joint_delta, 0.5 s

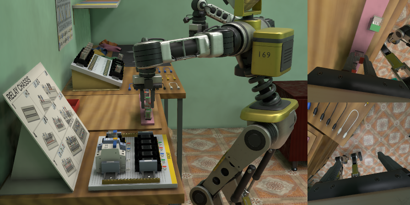R joints 81 55 -59 115 -84 114 -121, 384 -242 204, 0 0 -100, 0 -100 0, 110. L joints 84 70 -96 128 -99 82 12, 335 265 47, 0 0 -100, -72 -69 0, 27. Torso joints 358. Base. Camera -574 1546 515, 54 -79 -28, -83 -56 -1

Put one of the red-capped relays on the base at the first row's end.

L520507518507528525496473 B500500500
